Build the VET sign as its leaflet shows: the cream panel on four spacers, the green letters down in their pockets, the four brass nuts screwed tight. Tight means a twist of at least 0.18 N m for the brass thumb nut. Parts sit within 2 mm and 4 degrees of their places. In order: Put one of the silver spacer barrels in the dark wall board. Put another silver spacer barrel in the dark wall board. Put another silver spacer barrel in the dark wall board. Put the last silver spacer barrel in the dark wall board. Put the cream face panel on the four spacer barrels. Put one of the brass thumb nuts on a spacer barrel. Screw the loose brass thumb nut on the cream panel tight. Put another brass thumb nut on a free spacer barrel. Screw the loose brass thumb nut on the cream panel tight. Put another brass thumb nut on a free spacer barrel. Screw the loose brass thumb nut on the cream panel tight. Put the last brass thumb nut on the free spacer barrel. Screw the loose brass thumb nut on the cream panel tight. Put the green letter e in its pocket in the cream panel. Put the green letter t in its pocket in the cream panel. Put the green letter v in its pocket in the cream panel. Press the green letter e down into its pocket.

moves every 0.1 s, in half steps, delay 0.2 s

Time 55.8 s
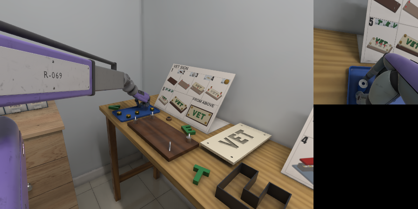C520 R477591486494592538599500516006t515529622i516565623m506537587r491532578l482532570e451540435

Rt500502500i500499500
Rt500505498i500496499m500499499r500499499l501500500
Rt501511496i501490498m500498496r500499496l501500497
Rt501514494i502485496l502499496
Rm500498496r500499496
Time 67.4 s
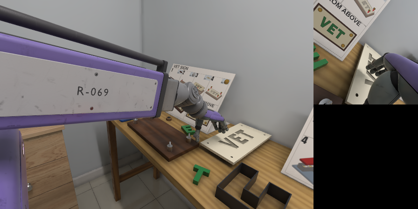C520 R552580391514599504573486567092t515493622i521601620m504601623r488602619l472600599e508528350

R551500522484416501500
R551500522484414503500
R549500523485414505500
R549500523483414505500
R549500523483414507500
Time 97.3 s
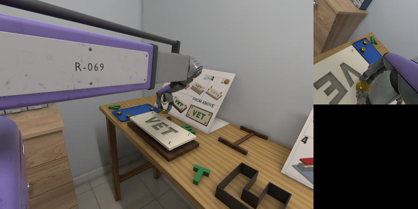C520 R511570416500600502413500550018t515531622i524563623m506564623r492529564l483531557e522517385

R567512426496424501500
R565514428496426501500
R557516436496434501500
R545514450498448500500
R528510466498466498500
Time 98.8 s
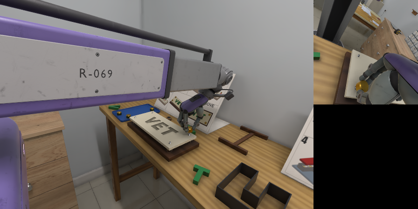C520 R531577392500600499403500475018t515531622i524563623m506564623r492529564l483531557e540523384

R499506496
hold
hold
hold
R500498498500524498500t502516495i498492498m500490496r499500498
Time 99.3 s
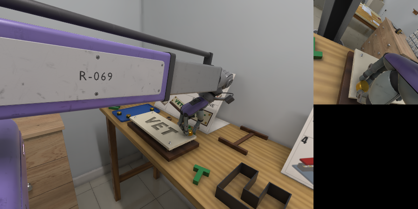C520 R531579391500600499403500475018t515531621i524563623m506564623r492529564l483531557e540525384

R499498496500554498500t502517494
R501498496500586498500
R501500496502608500500m499490496
R499498496502620500500
R499498496502622500500
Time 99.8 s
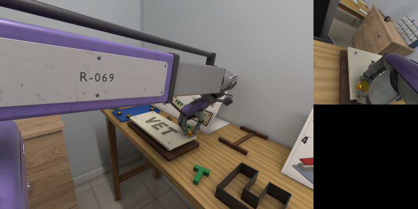C520 R531579391501600498403501525018t515530622i524563623m507564623r492529564l483531557e541524372

R500498498502622498500
R500498498502624498500
R500498498502624498500
R500498498502624498500
R500498498501622496500
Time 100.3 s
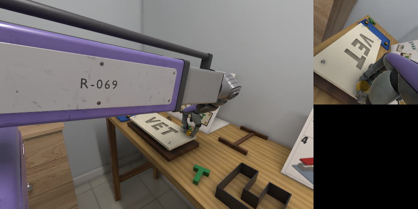C520 R531579391500600498461501592017t516530622i523562622m506563623r492529564l483531557e525524351

R499498496501618496500
R500498498501612496500
R500498498501606496500
R500498498500604498500
R500498498502606498500
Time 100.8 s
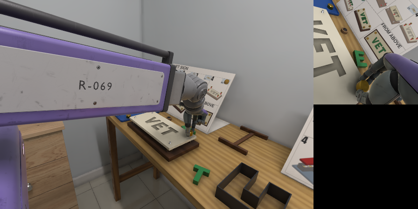C520 R531579392499600499562502578017t516531622i524563623m506564623r492529564l483531557e501523349

R500498498499612496500
R502498498499618496500t500517494
R502498500499622496500
R502498498500624498500
R502498498498624498500
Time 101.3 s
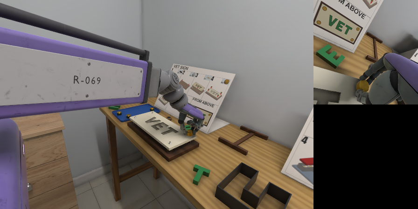C520 R531579392500600500600500496017t516531622i524563623m506563623r492529564l483531557e491524367

R502498498498624498500
R502498498498624500500
R502498498498624500500
R502498498498616500500
R502496498498598500500
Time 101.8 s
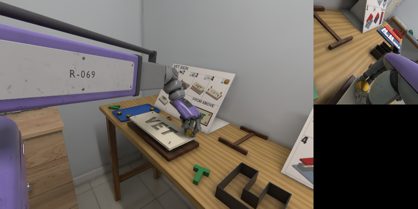C520 R531579392501600500557500418017t515531622i523562622m506563623r492529564l483531557e503525392

R501498496500570500500t500511497i500496499m500494498r500500499
R500498498500536502500t500502500i500499500m500499500r500500499l501500500
Rt501499500i500501500m500501500r499500500l499500500
Rr499500500l499500500
R500498498500500500500t501499500i500501500r500500499l500500501
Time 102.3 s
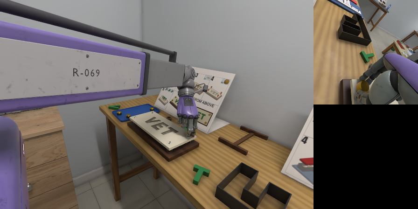C520 R532579392500600499500499400019t514530622i524563623m506565623r492529564l483531556e515525399

Ri500501500m500500499r501500500l501500500
Rt500496500i500504500m500504500
Ri499507500m500505500r500501506l500501504
Ri500505500m500505500l500500508
Rm500502500l500500510
R501498496500492500500r499501504l500500506
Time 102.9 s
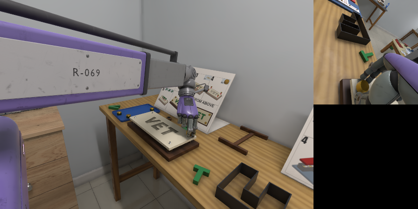C520 R531579392500600499499499400030t515525622i523570623m506570623r492529569l482531560e515525399

R499498496500468500500r500501503
R497498496500436500500r500501503l500501502
R497498496500406500500r500501503l500501502
R497498496500386500500r499501503l500501502
R499496496500376500500r499501503l500501502
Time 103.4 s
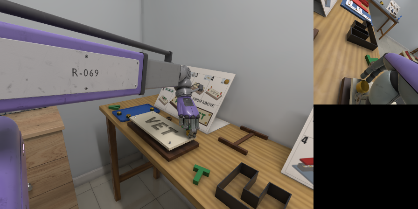C520 R531579392500600499536499407031t515525622i524570623m506571623r492531574l482532566e506525395

R500496498500374500500l500501502
R500496498502374500500
R500498498502374500500r500500501
R497498496502374500500
R497496496502376500500
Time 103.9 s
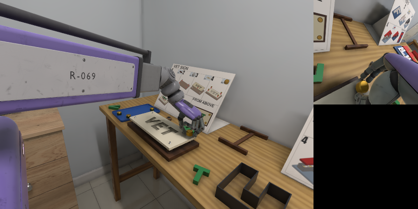C520 R531579392499600498599500484031t515525622i524570623m506571623r491532578l481533569e492524371

R499496496504384499500l501500502
R502496498504392501500
R504496497502396502500l500500501
R504496497502396502500l500500501
R504498497502390502500
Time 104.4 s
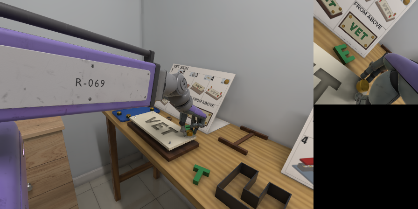C520 R531579391500600497563502578031t515525622i524570623m506571623r491532579l482533570e499523351

R502498500502384502500
R502496500503376504500
R502494500503374504500
R502496500503374505500
R502496500501374504500
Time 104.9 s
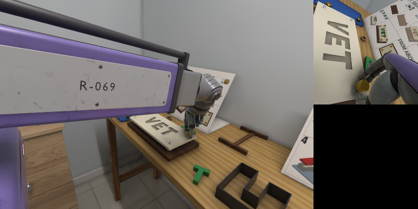C520 R531579391502600498469502595031t515525622i524570623m506571623r491532579l482533570e521523349

R500498500499372504500
R500496498499374504500
R500496500499386504500
R502496500499406504500
R502498500498436502500t500504500i500498500m500497500
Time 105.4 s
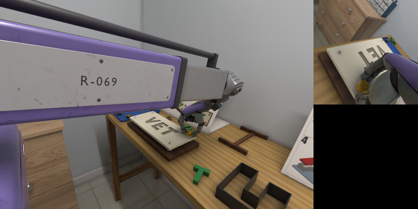C520 R531579391501600500403501525031t515525622i524570623m506571623r491532579l482533570e540524369

R500498498498468502500t500506500i500497500m500495500
Ri500497500
Rt500505500i500497500m500495500
Rt500500499i500497500m500495500
Ri500497500m500499500
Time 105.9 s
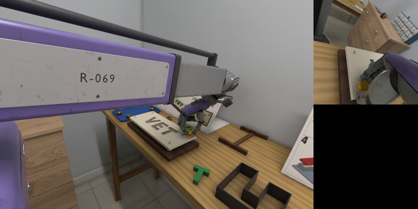C520 R531579391500600500400500504021t515529622i524566623m506565623r491532579l482533570e541525377

Rt500500499i500496500
Rm500501499
Rt501500500
Rt501506499m500496499r500499498l501500500
Rt501511497i499496499m500493498r500499496l501499496
R500498498500504500500t500508498i499497499m500495499l502499496
R502498498500526500500t500509498i499496499m500495499r500499496l502499496
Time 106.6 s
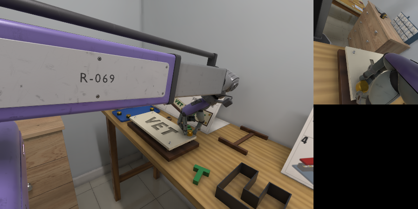C520 R531579391500600499400500504020t515529622i524563623m506565623r491531578l482532569e541525377

R502496498500552498500t501511497i499495499m500494498r500499496l502499496
R502498498500586498500i499494499r500499496l501499496
R500498498502610498500t501511496m500492497r500499496l501499496
R500498498502622500500t501513495i498492498r500499496l501499496
R500498498502624500500t501515495i498492498m499491497r500499496
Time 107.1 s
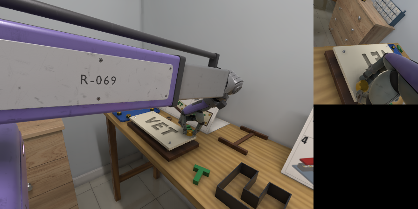C520 R531579392501600498415501553019t515530622i524564623m507564623r491530572l484530562e538524364

R500498498502626498500t502516494r500499496l500500498
R502496498501626496500i499492498r500499496
R502498498501626496500r500500496l500501499
R500498498501624496500r500500496l500501499
R500496498501618496500
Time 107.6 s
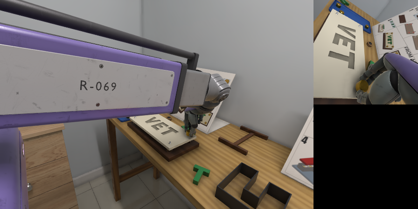C520 R531579391499600498504502600017t515530621i524563623m506563623r492528568l484530558e516523348

R500496498501610496500
R500496498501606496500r500500497
R500498498501604496500
R500498500499606496500
R502498500499612496500
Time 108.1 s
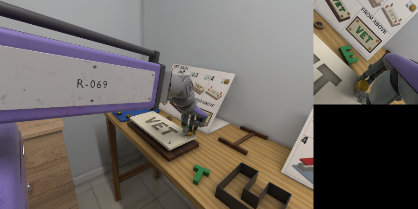C520 R531579391499600500587501549017t515531621i524563623m506563623r492528565l483531557e496523353

R502496500497622496500
R502496498498626498500
R502496500498626498500
R502496498498626498500
R502496498498620498500
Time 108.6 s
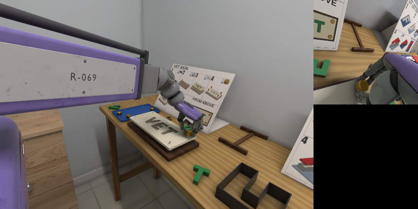C520 R531579392500600501587500451017t514530621i524563623m506563623r492528565l483531557e493524377

R502496498498602500500
R502496498496574501500t501510497i499494499m500495498l501500500
R502496498496540501500t501502500i500499500m500499500r500500499l501500500
Rt501500500i500501500m500501500r500500501l500500501
Rt501500500r500500501l500500501
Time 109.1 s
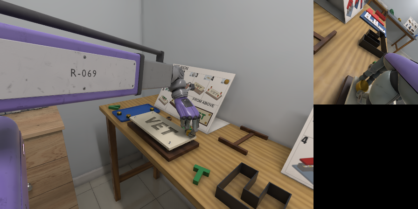C520 R531579391501600499540499408019t513529622i525563623m506563623r492528565l484531556e504525394

Rt501500500i500502500m500501500r499500500
Rt501500500i500502500m500501500r500500499
Rt501497500i500505500m500504500
Rt501496499i500504499
hold
Rt500499500i500502500m500503500r500500503l500500505
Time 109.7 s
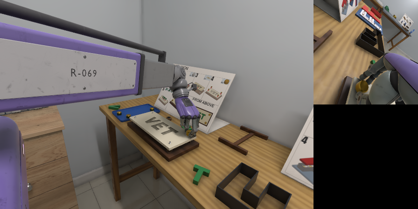C520 R531579391500600499540499408027t514526622i524568624m506567623r492528566l483531557e504525394

hold
Ri499501500r499502506l499501509
R500498498502492500500i499501500m501501500r499502506l500501505
R500498498502470500500r500502506
R500498498500442500500r500501503l500501502
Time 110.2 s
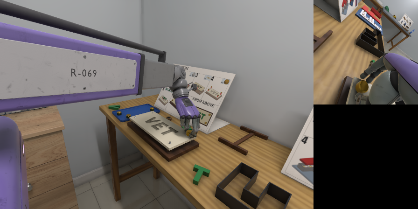C520 R531579392501600499543499410030t514525622i524570623m506570623r491530574l482531565e504525394

R501498496500410502500r500501503l500500502
R501498496500388502500l500501505
R499498496500376500500t501500500l500501505
R499498496502374500500r500500501
R499498496502374500500
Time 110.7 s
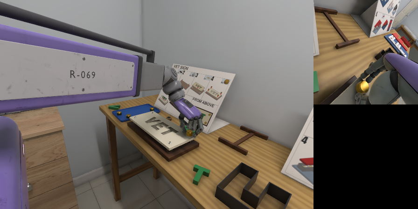C520 R532579392499600499592500462031t515525622i524571623m507570623r491531577l482532569e493524378

R499496496502376500500l500500501
R499496496502384500500
R501496496502390500500
R501498496504396499500
R504498497504398501500
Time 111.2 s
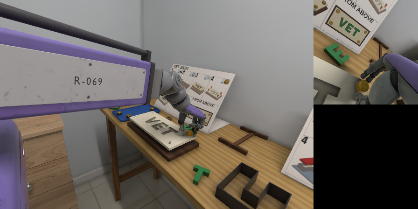C520 R531579391500600497576502565031t515525622i524571623m507570623r491531578l482532570e496523354

R504498497502396502500
R504498499503388504500
R502498500503380504500
R502496500503374504500
R502496498501372504500
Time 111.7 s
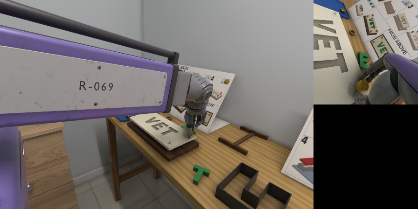C520 R531579391501600498494502600031t515525622i524571623m507570623r491531578l482532570e515524348

R502498498501372504500
R500498500501374504500
R502498500499374504500
R502496500499382504500
R502496498498402502500
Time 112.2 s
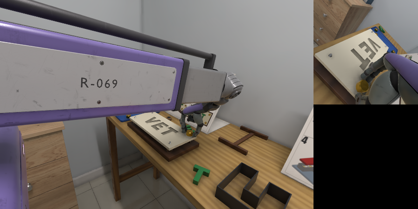C520 R531579391502600500415501553031t515525622i524571623m507570623r491531578l482532570e538524363

R500496498498430502500t500502500i500495500m500497500
R500498498496462503500t500504500i500492500m500495500
Rt500504500i500492499m500495500
R500498498498498500500t500504500i500492499m500495500
Rt500504500i500498500m500495500
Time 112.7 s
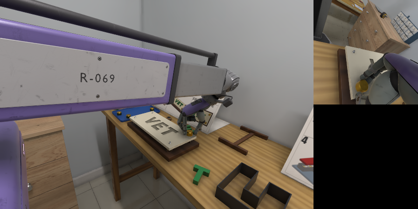C520 R531579391500600499400500503022t515528622i524565623m507566623r491531578l482532570e542525377

R500498498m499500500
Rt500504499i499497500m499497499r500500499
Rt500510496i499493498m499494497r500499496l501499497
Rt501512496i499492498m500493497
Rt501512496i499491498m500492497r500499496l502499496
Rr500499496l502499496
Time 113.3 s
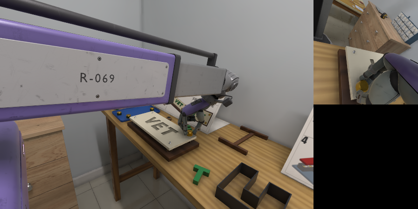C520 R531579391500600499400500503018t515530621i524563623m506564623r491531576l482532568e541525377

Rm500493498r500499496
R502496498502520500500r500499496l501499496
R502496498502548500500r500499496l501499496
R500498498502582500500t501513496r500499496
R500498498500606500500t501515495i498491498m500492497r500499496l500500498
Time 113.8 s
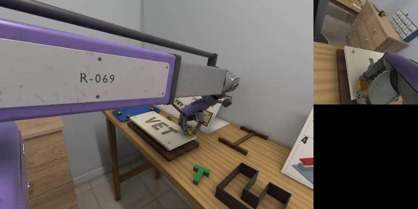C520 R531579392500600499401501517018t515530621i525563623m506564623r492529571l484530562e541525374

R499498496500620498500t501516494i498490497m500491496r500499496l500501498
R502498498502624498500t502518494r500499496
R500496498502626498500r500500496l500501499
R501496496504626497500i498491498m499491497l500501499
R499498496502626498500
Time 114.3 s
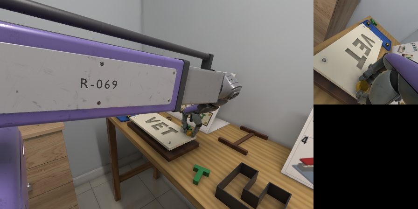C520 R531579392500600498458502591017t515530622i525562622m507563623r492528567l483531558e528524353

R499498496501626496500
R500498498501618496500t502517494i498489497r500500497
R500496498501608496500
R500498498502602498500
R500498498501602496500
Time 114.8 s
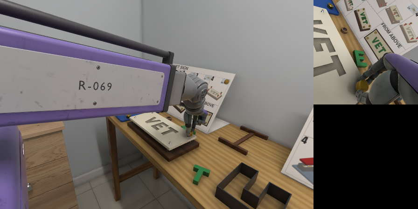C520 R531579391499600499555502584017t516531622i525563623m506564623r492528565l483531557e503523348

R500498498499604496500
R502498498497612496500
R502498498498620498500
R502498498497624496500
R502498498498628498500
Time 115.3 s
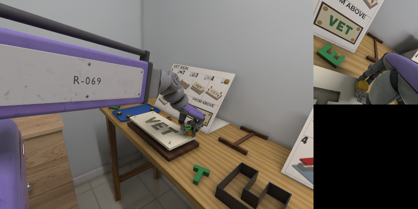C520 R531579392499600500600501508017t516530622i525562623m506563623r492528564l483531557e492524364

R502498498498628498500
R502496498498624498500
R502496498496608499500
R502496498496584501500t501514495i498493498m500493497
R500496498498550500500t501506498i499497499m500497499r500500499
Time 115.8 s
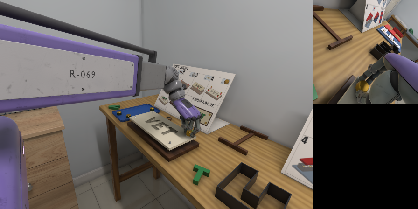C520 R531579392501600500559500419017t515530622i525562623m506563623r492528564l483531557e500525390

Rt501500500i500501500m500501500r500500501l499500500
Rt501500500r499500500l499500500
Rt501499500i500501500m500501500r500500499l501500500
Ri500501500r500500499l501500500
Rt501498500i500502500m500502500
Rt501495500i500506500m500506500r500500503l500500503
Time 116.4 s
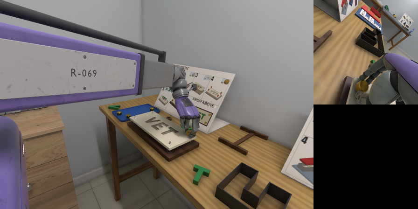C520 R531579392501600499540499408022t515528622i525564623m506565623r492528564l483531556e504525394

Rt500496500l500500504
Rt500498500i499504500r499502508l500500506
R502498498500498502500m500501500r499501506l500501509
R502498498500478502500l500500505
R502498498500450500500r500501503l500500503
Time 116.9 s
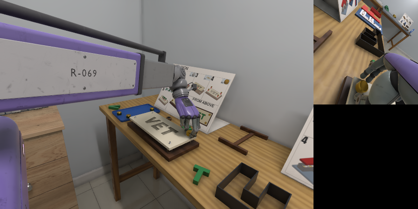C520 R531579392500600499540499408031t516524622i524570623m507571623r492529571l483531562e504525394

R499498496500416500500r500501503l500501502
R499498496500392500500r500501503
R499498496500378500500t499500500r500501503l500501502
R499498496502374500500r500501502l500500505
R497498496502374502500l500500504
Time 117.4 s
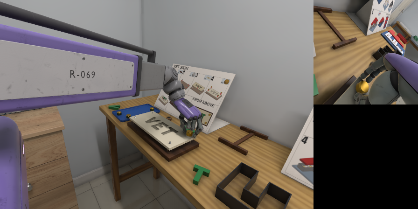C520 R532579392500600499590500456031t515524622i524570623m506571623r491530576l482532567e494524379

R497498496502374502500l500500502
R499498496502380500500l500501501
R501498496504388499500
R501496496504394499500
R503496495502398502500l500500501
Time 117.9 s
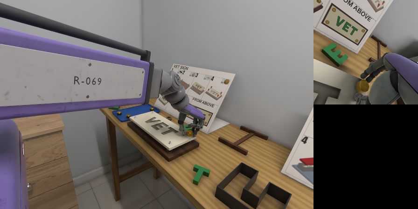C520 R531579392500600498580501560031t515524622i524570623m506571623r491531578l482533570e495523355

R504498497502398502500
R504498499502390502500
R502498500503382504500
R502498500503374504500
R502498498503372504500
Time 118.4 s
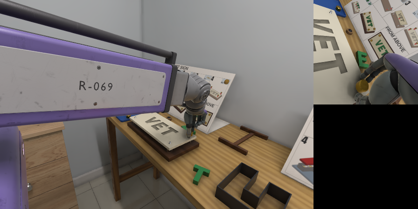C520 R531579391501600498500502600031t515524622i524570623m506571623r491531578l482532570e514523347

R502496498501372504500
R500496498499374504500
R502498500499374504500
R502498500499378504500
R502498500499394504500
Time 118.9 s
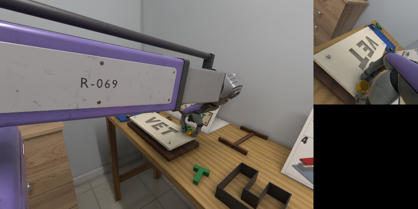C520 R531579391502600500413502549031t515524622i524570623m506571623r491531578l482532570e537524362

R500496498498418502500t500502500m500497500
R498498498498452502500t500505500i500497500m500494500
R500498498t500505500m500494500
Rt500505500i500496500m500494499
R500498498498500500500t500504500i500496500m500494499
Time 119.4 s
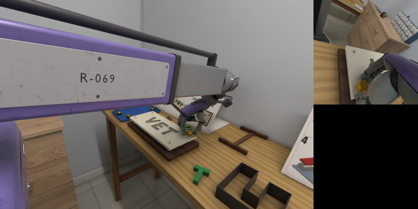C520 R531579392500600500400500503024t515528622i524568623m506566623r491531578l482532570e541525377

Rt500505500m500499499
Rt500499500i500496500
Rt500504499i500499500m500497499
Rt501511496i499496499m499493498r500499497l501500498
Rt502515495i499495498m499491497r500499496l501499496
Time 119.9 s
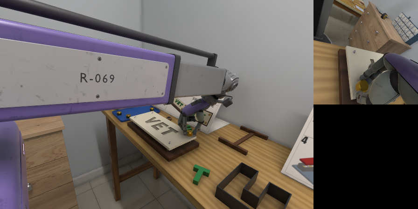C520 R531579392500600499400500503021t515529623i524565623m507565623r491531578l482532570e542525377

Rr500499496l502499496
Ri499494499r500499496l502499496
R499496496500514500500r500499496l502500496
R499496496500538500500r500499496l501499496
R499496496502570500500t501513496r500499496l501499496
